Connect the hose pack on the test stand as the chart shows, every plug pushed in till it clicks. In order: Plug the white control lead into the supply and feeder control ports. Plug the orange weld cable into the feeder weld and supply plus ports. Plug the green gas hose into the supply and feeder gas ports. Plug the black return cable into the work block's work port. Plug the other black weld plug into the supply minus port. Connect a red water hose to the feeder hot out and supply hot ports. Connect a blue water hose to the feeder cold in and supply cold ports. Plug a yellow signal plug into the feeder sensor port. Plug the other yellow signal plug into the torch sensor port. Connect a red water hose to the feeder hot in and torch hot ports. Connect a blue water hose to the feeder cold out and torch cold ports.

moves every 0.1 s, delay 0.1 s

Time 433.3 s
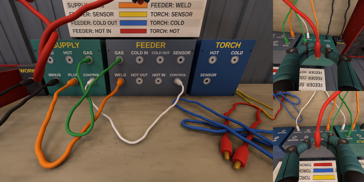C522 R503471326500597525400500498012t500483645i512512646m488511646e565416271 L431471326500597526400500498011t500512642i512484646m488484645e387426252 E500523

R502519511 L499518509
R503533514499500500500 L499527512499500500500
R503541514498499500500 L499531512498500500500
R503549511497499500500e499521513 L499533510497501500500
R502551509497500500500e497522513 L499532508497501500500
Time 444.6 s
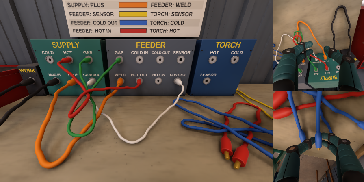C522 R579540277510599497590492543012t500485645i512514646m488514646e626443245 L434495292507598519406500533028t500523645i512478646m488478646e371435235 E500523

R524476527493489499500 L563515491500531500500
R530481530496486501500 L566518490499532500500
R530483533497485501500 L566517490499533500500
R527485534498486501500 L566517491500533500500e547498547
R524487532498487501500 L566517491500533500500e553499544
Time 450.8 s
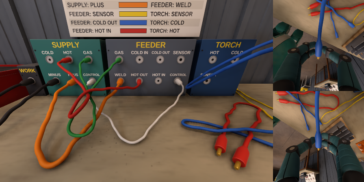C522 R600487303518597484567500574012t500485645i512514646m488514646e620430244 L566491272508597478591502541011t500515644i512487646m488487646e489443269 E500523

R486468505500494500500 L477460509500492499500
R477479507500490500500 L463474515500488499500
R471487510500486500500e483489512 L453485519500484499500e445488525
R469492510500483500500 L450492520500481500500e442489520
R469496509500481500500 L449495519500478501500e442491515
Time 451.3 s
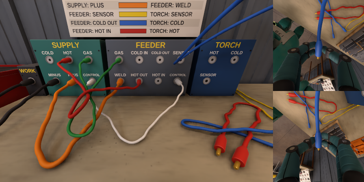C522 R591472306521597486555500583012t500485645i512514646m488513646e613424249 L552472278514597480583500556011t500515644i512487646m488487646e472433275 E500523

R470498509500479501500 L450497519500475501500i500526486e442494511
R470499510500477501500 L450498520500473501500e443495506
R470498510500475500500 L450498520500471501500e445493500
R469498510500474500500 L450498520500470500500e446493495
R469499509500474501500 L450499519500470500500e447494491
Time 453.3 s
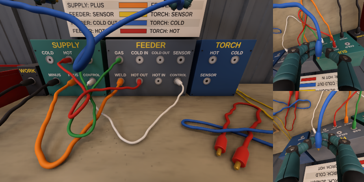C522 R526475328506597521404500527012t500485645i512514646m488513646e583425272 L445475321508598520406501534011t500515644i512487647m488487646e389429257 E500523

R475526509498485501500e483515514 L458527517497484501500e491511498
R478534508497489500500e483518514 L462534516497488501500e492514501
R479536508497493500500 L466538515497492501500e494515503
R480539507497495500500 L468540513497495501500e495515504
R482540507497496500500 L470541514497496501500
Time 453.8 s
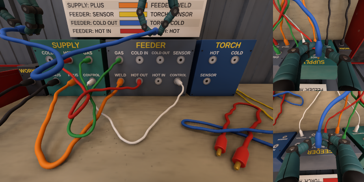C522 R513490333500598517400500503011t500485645i512514646m488513646e573433280 L424491330501599516400500506011t500515644i512487647m488487646e384436256 E500523

R484537511497497501500 L476538517497497501500
R486532516498497501500 L483533520498498500500
R490524519499498500500 L491524520499499500500
R494515517 L498515518
R498507510i500473486 L501506511
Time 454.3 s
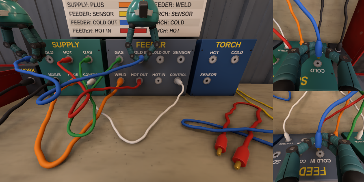C522 R505508340499599513400500497011t500485645i512514646m488513646e563445286 L412509339500599511400500500011t500515644i512487647m488487646e386444263 E500523

L501502503
hold
hold
Li500527485m500527486
R500500501 L500500501
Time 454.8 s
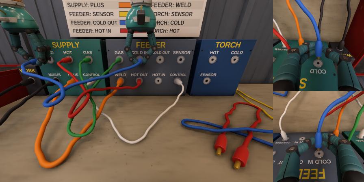C522 R504510343500599513400500497011t500485645i512514646m488513646e560447286 L413511342500599512400500500011t500515644i512487647m488487646e387445265 E500523

R500499505499497500500 L499499506499502500500
R500499509498495500500 L499499511498504499500
R499501509498497500500 L500500512
R500501508 L500501509
R500500506 L500500506500501501500
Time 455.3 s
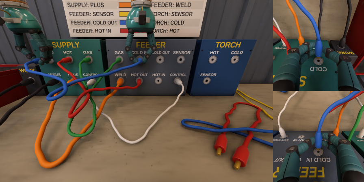C522 R504510345499599511400500494011t500485645i512514646m488513646e557449287 L412511346501599510400501503011t500515644i512487647m488487646e390447268 E500523

R500499506 L499500505
R500499506 L500500506
R500500505e493499499 L500500505
R500500503 L500500503
hold
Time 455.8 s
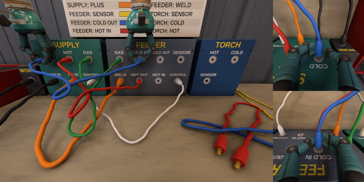C522 R504510348499599510400500494011t500485645i512514646m488513646e554450287 L412511349501599510400500504011t500515644i512487647m488487646e393448271 E500523

hold
hold
hold
R500500505 L500500505
R500500508 L500500508
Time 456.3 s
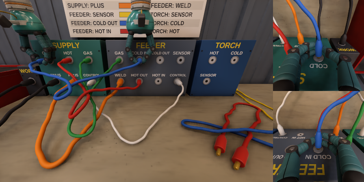C522 R504510349499599511400500494011t500485645i512514646m488513646e553450287 L412511349500599510400500504011t500515644i512487646m488487646e393448271 E500523

R500500510 L500500510
R500500510 L500500510
R500500512 L500500511
R500500514 L500500513
hold
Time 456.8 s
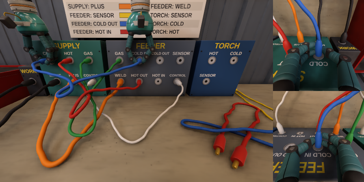C522 R504510352499599510400500494011t500485645i512514646m488513646e549453288 L412511352500600510400500504011t500515644i512487646m488487646e396450274 E500523

Rt500532481i500475488m500476488 L500501509
hold
hold
R500500504 L500500504
R500500500t500525487i500480491m500481491 L500500500501500499500t500477489i500522489m500521490
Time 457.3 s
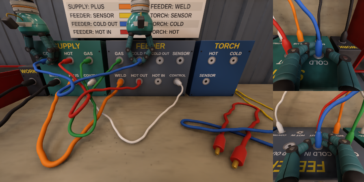C522 R504510353500600510400500494011t500485645i512514646m488513646e547453287 L412512353500600510400500504011t500515644i512487646m488487646e398450275 E500523

R500500500t500509497i500493498m500493498 L500500500t500492497i500508497m500507497e496495496
Rt500499500i500501500m500501500 L500500501t500501500i500499500m500499500
R500499501t500498500i500502500m500502500 Lt500502500i500498500m500498500
R500497501t500500499i500499500m500499500 L500498501t500500499i500500499m500501500
R500489498t500500499i500500499m500500499 L500490498t500501500i500499500m500499500
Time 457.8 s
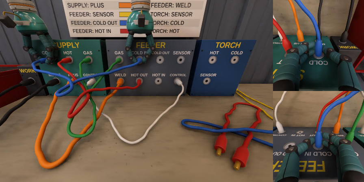C522 R504510352499599511400500494017t500482645i512517647m488515646e550452287 L412511352501599510400501504016t500518645i512484647m488485647e396448273 E500523

R503480493t500494500i500505500m500506500 L500482493t500506500i500492500m500493500
R515477486500501500500t500483500i500516499m500517499 L502475483t500510500i500489499m500489499
R529481480500502500500t500477501i500523500m500524501e543477494 L505476472501501500500t500507501i500491500m500491500
R544488477501503500500t500474501i500527500m500528501 L509482459502503500500i500496500m500495500
R555496474501504500500i500519500m500520500 L513488449502504500500e469485461
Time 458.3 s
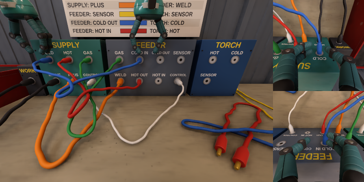C522 R513500345499599512400500495050t500465645i512533647m488532647e561444285 L414501343501599512400500505034t500526645i512475647m488475646e391443267 E500523

R560500473500504500500 L514491443503505500500e470489459
R562499472500505500500 L515491441503505500500e472490456
R562500472500505500500 L514492440502504499500
R562500472500504500500 L514493442502504499500
R562499473500504500500e551497462 L512493448502504499500
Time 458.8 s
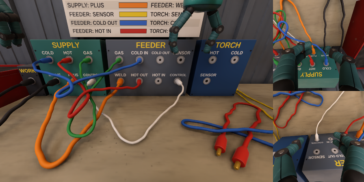C522 R545500330500599514400500504079t500451646i512548647m488548646e596439273 L421496312502598518401500513034t500526645i512475647m488475646e375437245 E500523

R562499473500504500500e546496458 L511494456501504499500
R562500472500505499500 L508496467500503499500
R562500472501505499500 L505496478500502500500
R562500473501504500500 L503499488
R561499474500504500500
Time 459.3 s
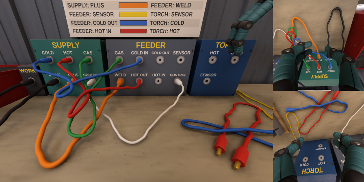C522 R579500315502599516401500512080t500451646i512548647m488548646e621439250 L425493294504598521402500519034t500526645i512475647m488475646e369438231 E500523

R555500476500504499500
R547500479500504499500
R536499484500503500500
R525499489500502500500
R513500494 L500500500
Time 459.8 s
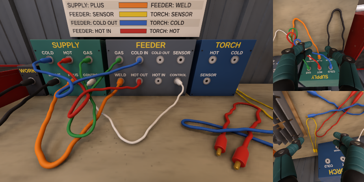C522 R604499303503599517402500518080t500451646i512548647m488548646e633442227 L426493293504598520402500519034t500526645i512475647m488475646e369438230 E500523

hold
hold
hold
B502498500
B508493500
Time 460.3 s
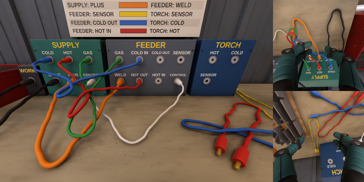C522 R606499302503599517402500519080t500451646i512548647m488548646e634443224 L426493293504598520402500519034t500526645i512475647m488475646e369438230 E500523

B516485500
L502500503500500500500 B524477500
B530472500
B532470500
B530471500
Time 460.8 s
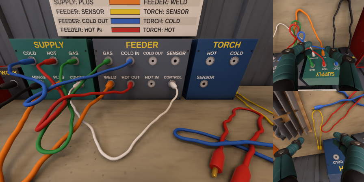C522 R606499302503599517402500519080t500451646i512548647m488548646e632443223 L426493293504598520402500519034t500526645i512475647m488475646e367438228 E500523

L499500499 B526475500
B520481500
B512489500
hold
hold
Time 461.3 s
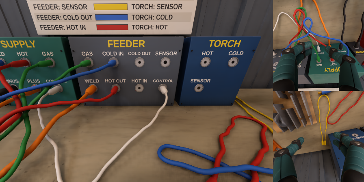C523 R606500302503599516402500519080t500451646i512548647m488548646e633443224 L426493293504598520402500519034t500526645i512475647m488475646e368438229 E500523

hold
hold
hold
hold
hold
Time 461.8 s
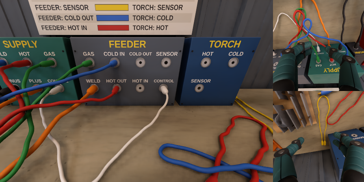C522 R606499302503599517402500519080t500451646i512548647m488548646e633443224 L426493293504598520402500519034t500526645i512475647m488475646e369438230 E500523

hold
R503508498
R507518498
R510528504
R511533513
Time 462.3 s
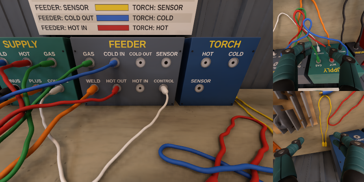C522 R608504302503599517402500519080t500451646i512548647m488548646e634444224 L426493293504598520402500519034t500526645i512475647m488475646e369438230 E500523

R511534529
R510532544
R508531552
R508529555e481513549
R508527554e477515549
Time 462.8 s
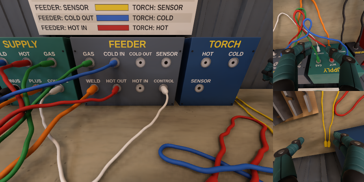C522 R613522322503599516402500519080t500451646i512548647m488548646e630448239 L426493293504598520402500518034t500526645i512475647m488475646e369438230 E500523

R507525553e474518546
R506524546
R505520539
R503514529
R502509520
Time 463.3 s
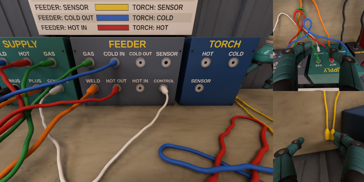C522 R617534346503599516402500519080t500451646i512548647m488548646e617459263 L426493293504598520402500519034t500526645i512475647m488475646e369438230 E500523

R501504511
hold
R500500500501500500500
hold
hold
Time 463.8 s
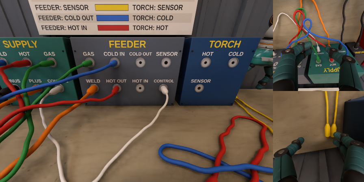C522 R618536350503599517402500519080t500451646i512548647m488548646e613463268 L426493293504598520402500519034t500526645i512475647m488475646e369438230 E500523

R499502501499497500500t500496499i500504500m500504500
R498504503498495500500t500488499i500512500m500512500
R497505503498494500500t500485500i500515500m500514500
R498504503498494500500m500511500
R498504502498493500500
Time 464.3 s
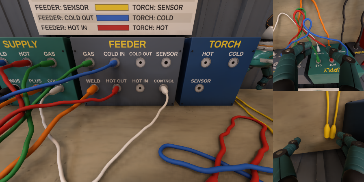C522 R617538351502599515401500512103t500439646i512560647m488559647e611464269 L426493293504598520402500519034t500526645i512475647m488475646e369438230 E500523

R498505502497493500500
R498506503497493500500
R498507504497494500500
R499510503498495500500
R499514502499496500500
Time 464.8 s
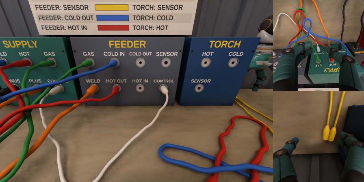C522 R616541352500600510400500500110t500435646i512563647m488562647e605469274 L426493293504598520402500519034t500526645i512475647m488475646e369438230 E500523

R499517502
R500516502
R507509502
R513503501
R516501501
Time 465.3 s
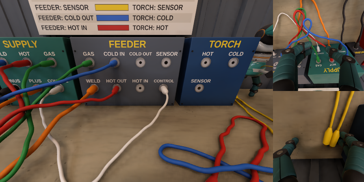C522 R618548353500600509400500497110t500435646i512563647m488562647e601475277 L426493293504598520402500519034t500526645i512475647m488475646e369438230 E500523

R517499501
R514494500e476509511
R511488499e492498504
R506483499e506489498
R503482499t500506500i500496500m500496500e515484494
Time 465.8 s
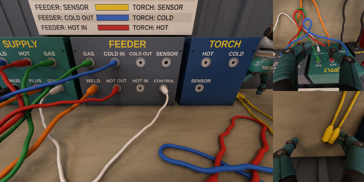C522 R625544353500600509400500497110t500435646i512563647m488563647e594478280 L426493293504598520402500519034t500526645i512475647m488475646e369438230 E500523

R496486499t500514500i500488500m500488500e518484492
R492493498t500512500i500488500m500488500e518487491
R490494499t500508500i500488500m500488500e513489493
R490496499t500504500i500488500m500488500e509491495
R490495500t500503500i500488500m500488500e507492496
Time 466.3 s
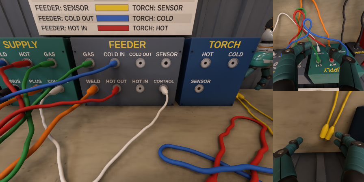C522 R622539353500600509400500497084t500448646i512550647m488549647e601471276 L426493293504598520402500519034t500526645i512475647m488475646e369438230 E500523

R490496499t500505500i500488500m500488500
R491495499t500508500i500488500m500488500
R491495499t500509500i500488500m500488500
R490495499t500509500i500488500m500488500
R491496499t500510500i500490500m500495500
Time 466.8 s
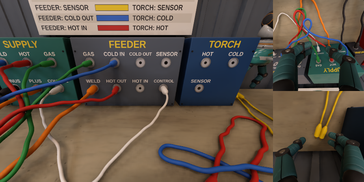C522 R617536352500600509400500497058t500457646i512532647m488532647e605467274 L426493293504598520402500519034t500526645i512475647m488475646e369438230 E500523

R494497500t500512500i500495500m500495500
Rt500512500i500496500m500496500
Rt500503499i500497499
Rt500513496i500488497m500488497
R500501500t500506500i500495500m500495500
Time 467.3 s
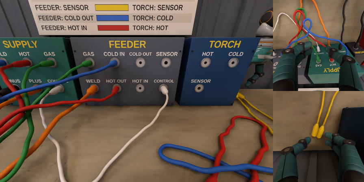C522 R615535352500600509400500497036t500470645i512524646m488524647e605466274 L426493293504598520402500519034t500526645i512475647m488475646e369438230 E500523

R498504500500506501500t500504501
R496508499501512502500t500501502
R494513499502519503500t500501500m500499500
R495516499502523504500t500508498i500494499m500494499
R496519500502520504500t500503499i500499500m500499500
